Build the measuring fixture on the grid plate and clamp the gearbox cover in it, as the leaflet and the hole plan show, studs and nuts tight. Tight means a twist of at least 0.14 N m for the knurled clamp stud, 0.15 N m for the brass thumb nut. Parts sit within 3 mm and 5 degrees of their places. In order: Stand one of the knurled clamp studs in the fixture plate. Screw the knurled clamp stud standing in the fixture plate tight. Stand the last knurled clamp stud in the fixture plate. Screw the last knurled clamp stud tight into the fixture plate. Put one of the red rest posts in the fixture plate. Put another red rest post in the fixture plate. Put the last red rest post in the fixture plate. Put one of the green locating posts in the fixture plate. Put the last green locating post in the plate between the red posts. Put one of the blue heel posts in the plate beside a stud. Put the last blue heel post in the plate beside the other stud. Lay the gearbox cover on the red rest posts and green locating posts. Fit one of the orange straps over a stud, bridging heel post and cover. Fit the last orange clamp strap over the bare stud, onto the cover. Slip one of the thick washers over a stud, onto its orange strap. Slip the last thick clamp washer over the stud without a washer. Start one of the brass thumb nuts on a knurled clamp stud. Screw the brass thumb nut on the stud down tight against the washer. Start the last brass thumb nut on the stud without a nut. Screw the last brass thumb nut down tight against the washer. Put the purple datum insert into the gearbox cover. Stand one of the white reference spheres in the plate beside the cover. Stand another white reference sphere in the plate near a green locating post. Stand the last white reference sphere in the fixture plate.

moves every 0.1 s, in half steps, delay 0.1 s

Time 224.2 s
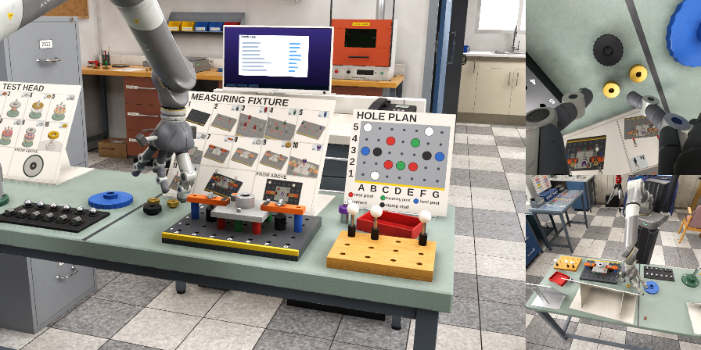C515 R443602598495600506433492574046t500461676i530624657m500530678r470624657e425473519

Rt500503499i500501500m500499500
Rt500502500m500498500
R501506499m500502500
R500512497t500501500m500500501
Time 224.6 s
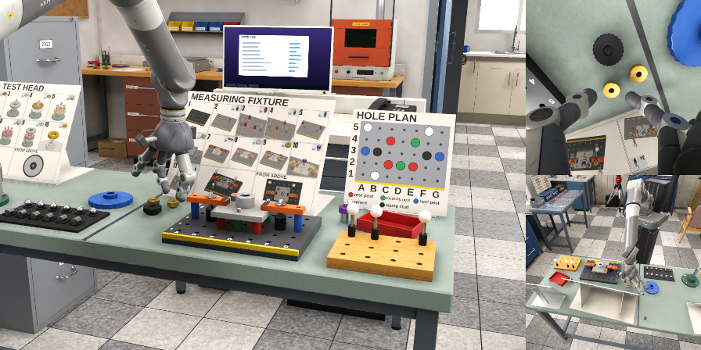C515 R443602598495600506433492574040t500465676i530625656m500528678r470624657e425473519

R500518497t500503499i500496503m500496499r500498501
R500522500t500501500i500499501m500499500r500500499
R500520500t500503500m500502500r500501499
R499516499i500502498
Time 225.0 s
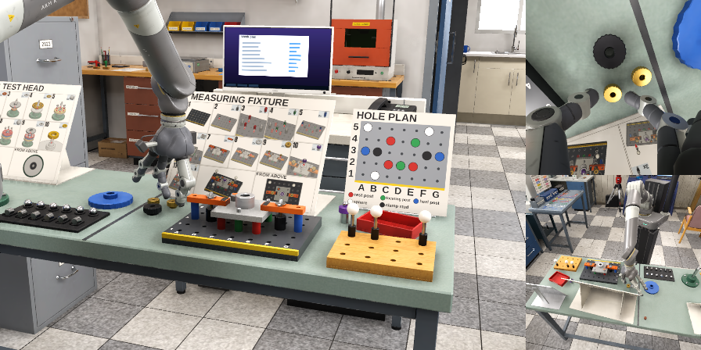C515 R443606597495600506433492574036t500467676i530624658m500526678r470623658e426475520

R499508499
Rm500501500
hold
hold
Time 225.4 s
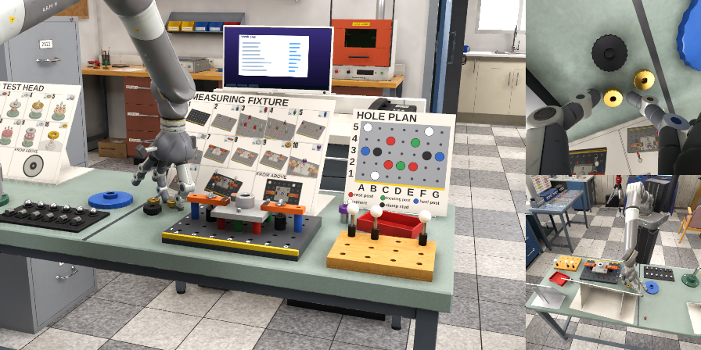C515 R443607597495600506433492574037t500469676i530625657m500529678r470625657e426476520

Rt500505500m500495500
R501500501
Rm500495500
Rt500505500m500495500
Rt500505500m500495500
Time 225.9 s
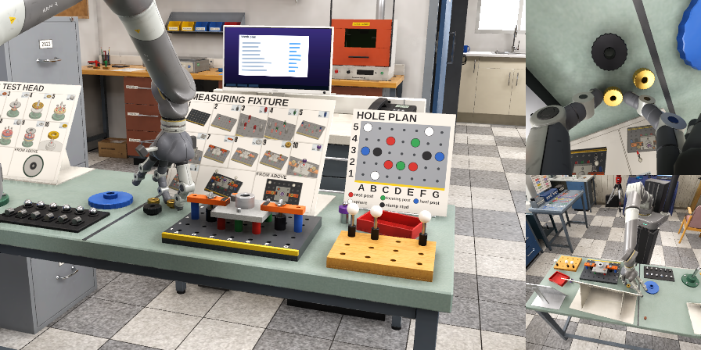C515 R443607597495600506433492574027t500474676i530625657m500524678r470625657e426476520

Rt500501500m500498500
Rt500505498i500497503m500492497r500497503
Rt500509496i500494505m500485494r500493506
Rt500511496i500493506m500482493r500493506
Rt500512496i500492506r500492506
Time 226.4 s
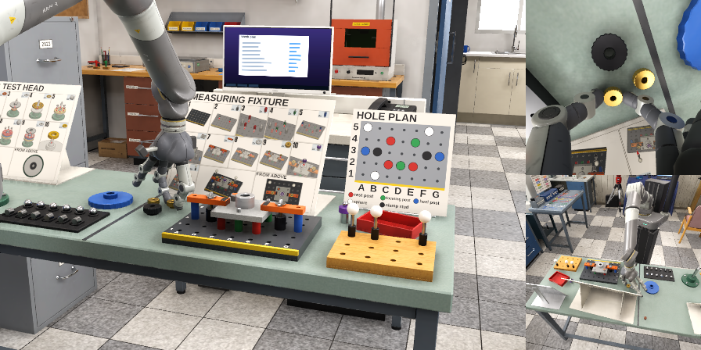C515 R443608597495600506433492574024t500475675i530620661m500522678r470619662e426476520

Ri500492506r500492506
Ri500492506r500492506
Ri500492505r500492505
Ri500492505r500492505
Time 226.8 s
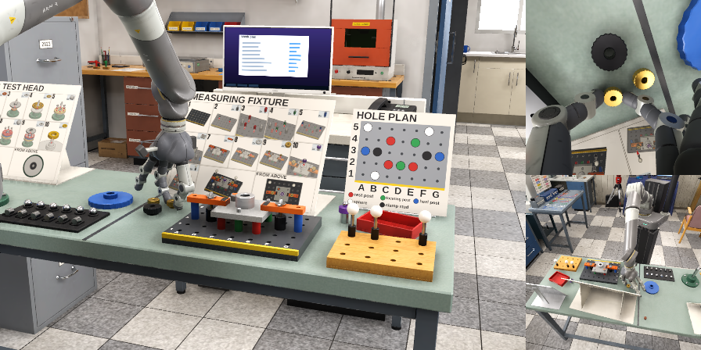C515 R443608597495600506433492574024t500475675i530611668m500522678r470610668e426476520

Ri500492505r500492505
Ri500492505r500492505
Ri500492504
R500494500i500492504r500497502
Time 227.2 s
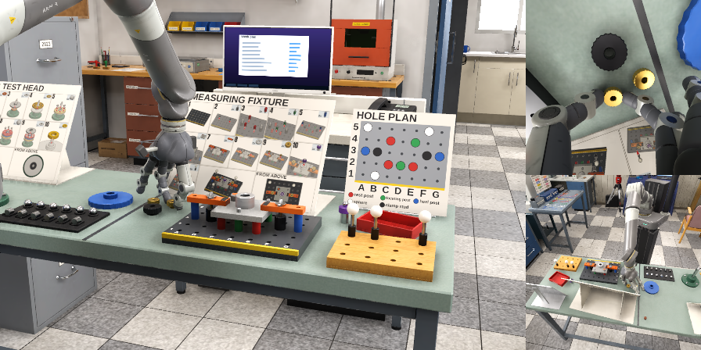C515 R443608597495600506433492574024t500475675i530601673m500522678r470602674e426476520

R500484500
R500464500
R500440500i500498501r500501499
R507416493500498500500
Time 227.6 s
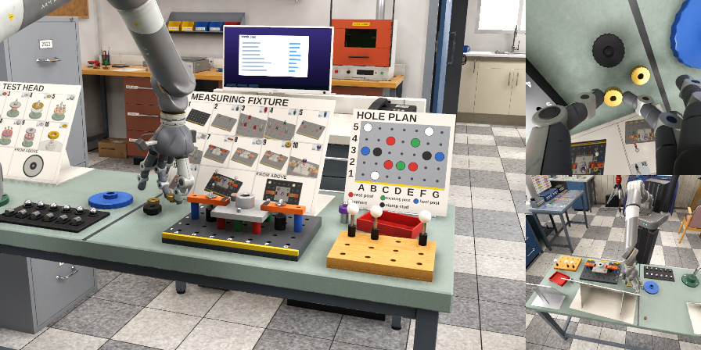C515 R443600598495600506433492574024t500475675i530596676m500522678r470600675e425471518

R523398481499492501500
R546406464499480501500r500498501
R575436443499464501500
R597468428499454501500
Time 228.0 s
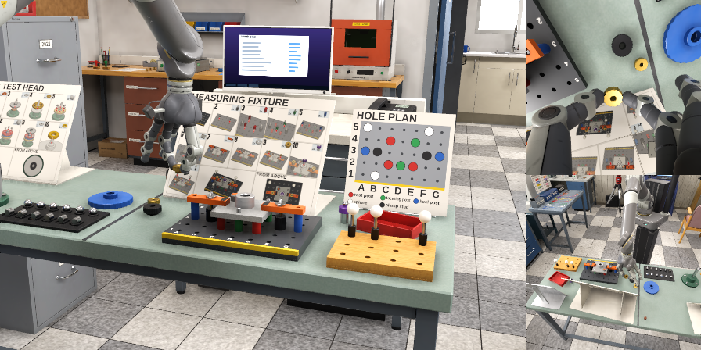C515 R453581590495600505422492563024t500475675i530595676m500522678r470600674e428461508

R604490423499452501500
R605498422500452500500
R604500421500452500500
R603498419499452501500
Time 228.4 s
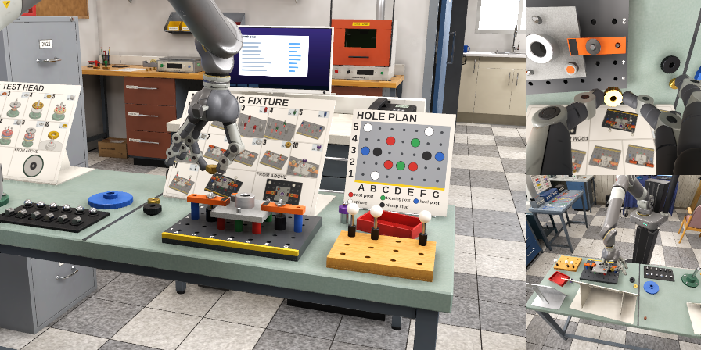C515 R476580573493600503405492530024t500475675i530595676m500522678r470599675e440461496

R603498419499450501500
R598498423500452500500
R597500425500454500500
R588504433499460499500
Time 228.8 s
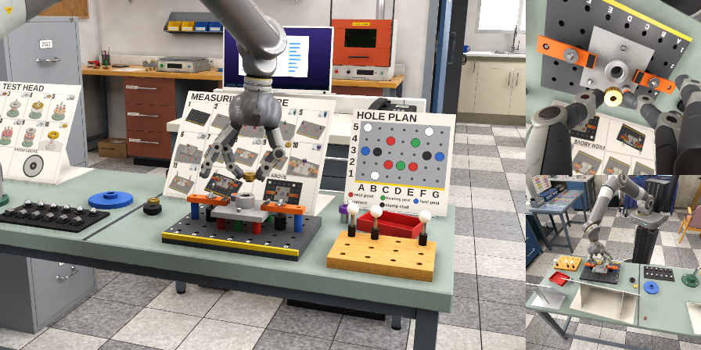C515 R498579555491600500401491493024t500475675i530595676m500522678r470599675e450466486

R572508445499472499500
R549514462499486499500
R522520482500494500500
R506518494
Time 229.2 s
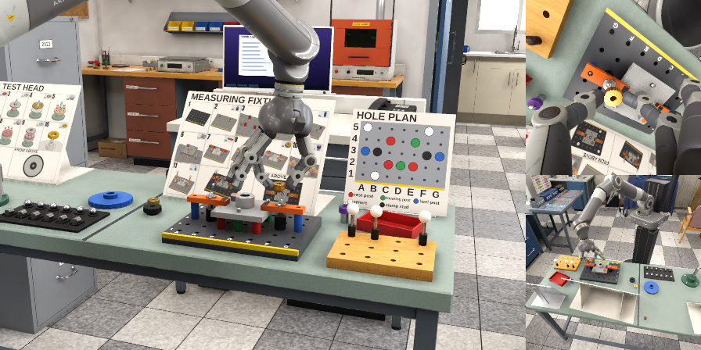C515 R510582546491600498403491479024t500475675i530595676m500522678r470599675e455471482

R501508501
R499502501
hold
hold
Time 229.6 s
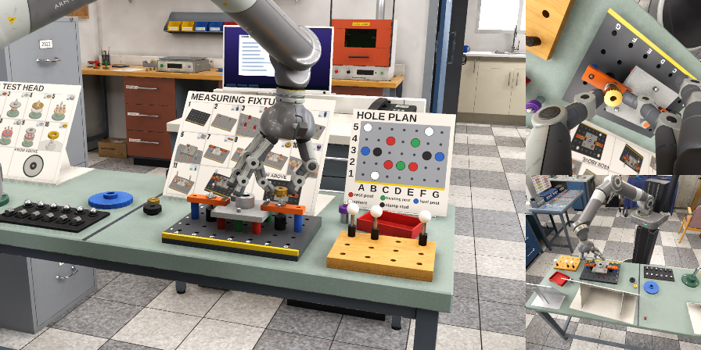C515 R510584547492600498403491479024t500475675i530595676m500522678r470599675e456471483

R500500500500502497500
R500504500
R499508501500500497500
R499510501
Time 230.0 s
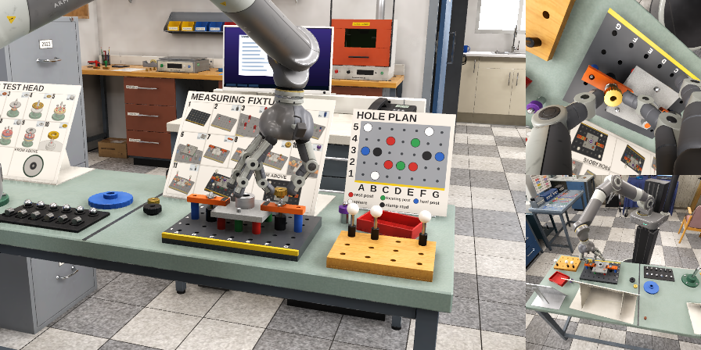C515 R510585547493600499402493480024t500475675i530595676m500522678r470599675e455471483

R500510500
R500512500
R500510500
R500498500
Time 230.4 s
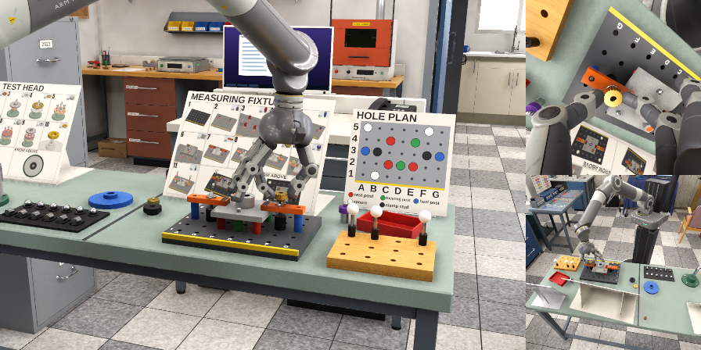C515 R510586547494600499402494480024t500475675i530595676m500522677r470599675e456472483

hold
hold
hold
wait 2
R497502500500526500500
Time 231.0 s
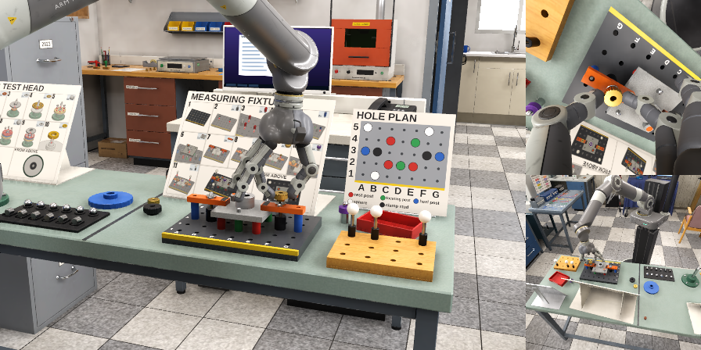C515 R510586547494600499402493480024t500475675i530595676m500522677r470599675e456472483

R499502499500556500500t500514495m500479492r500499500
R499502499501580501500t500515495m500478492
R499502499503596503500r500499500
R499502499501604501500r500498501
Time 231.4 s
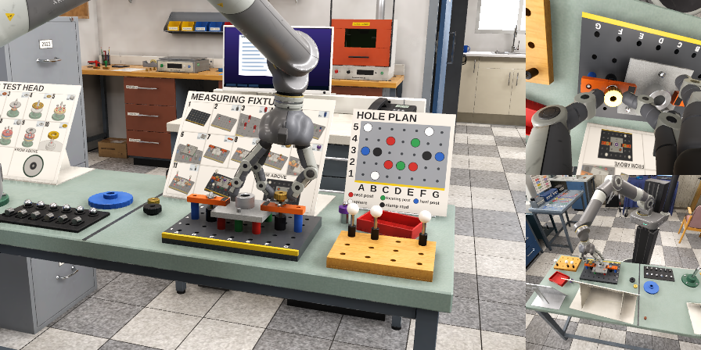C515 R509586547493600503407493536024t500475675i530595676m500522677r470598675e454469483

R499502501500606503500
R499502501500602503500m500477491r500497501
R499502501500600500500
R499502501500600500500
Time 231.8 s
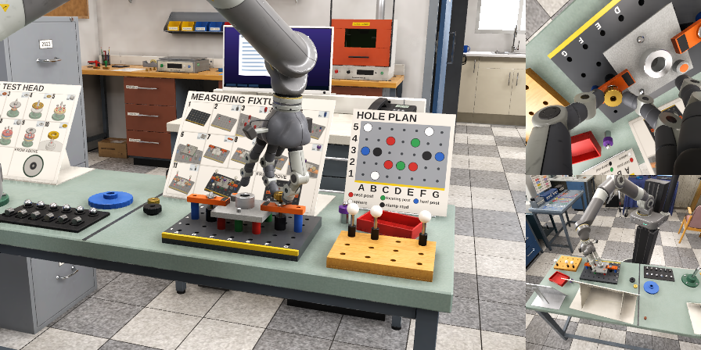C515 R509586547497600507460492591023t500475675i530595676m500522677r470595676e450465486

R499502501500600500500
R499502501500598500500
R499502501500600500500
R499502501500600500500
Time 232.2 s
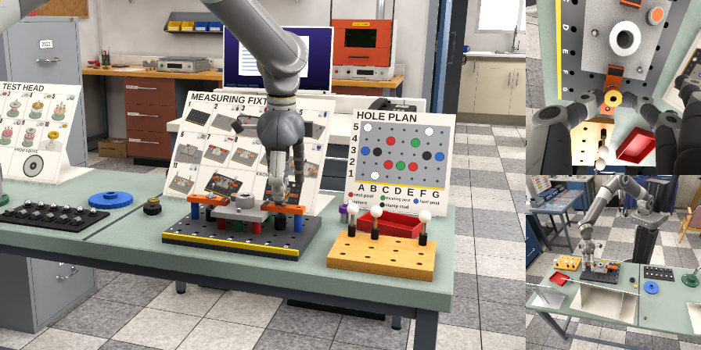C515 R509586547503600507535492593023t500475675i530595676m500522677r470594676e443462492

R500502500500600500500
R500502500500602500500
R500502500499604499500
R500504500499604499500
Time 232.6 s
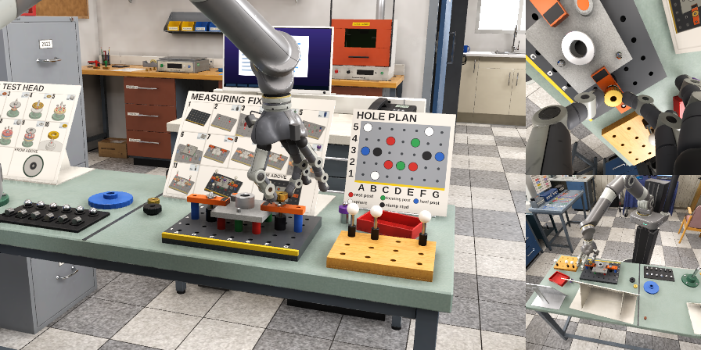C515 R509586548507600503591492541023t500475675i530595676m500522677r470594676e436462501

R500504500500604500500
R500502500500606500500
R500504500499610499500
R500504500499612499500
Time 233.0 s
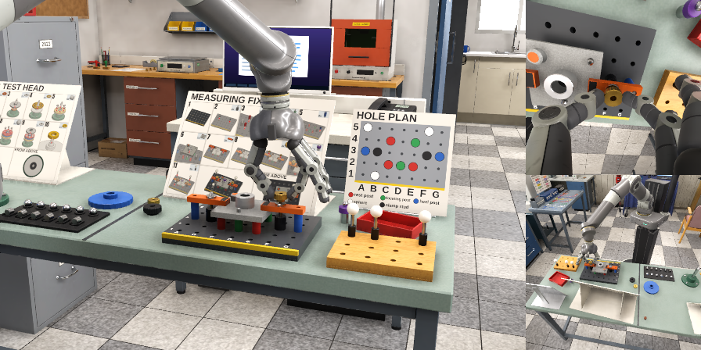C515 R510586548507600497592492461023t500475675i530595676m500522677r470594676e429466511

R500504500500614500500
R501504499500614500500
R501502499499614501500
R501502499499616501500
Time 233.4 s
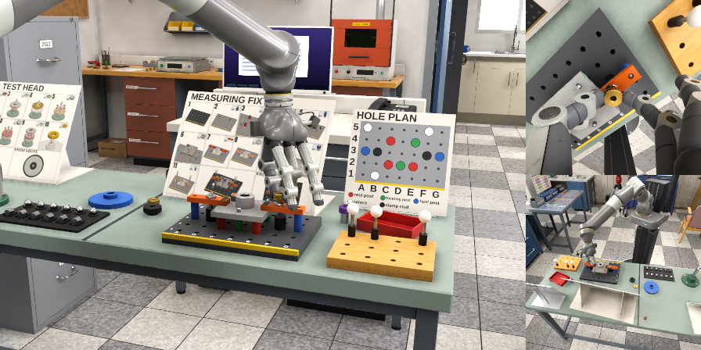C515 R510586547502600492529492404023t500475675i530595676m500522677r470594676e426474519

R500504497500616500500
R499502499500614500500
R499502499499614501500
R499504499499614501500
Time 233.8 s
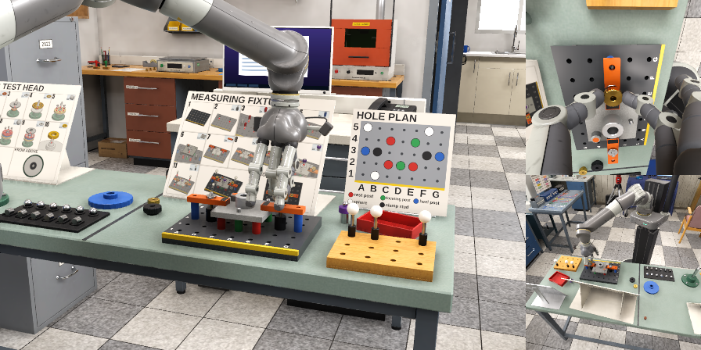C515 R510587547495600494444492418023t500475675i530595676m500522677r470594676e425481523

R499504499500600500500
R499502499500556500500e494518511
hold
hold
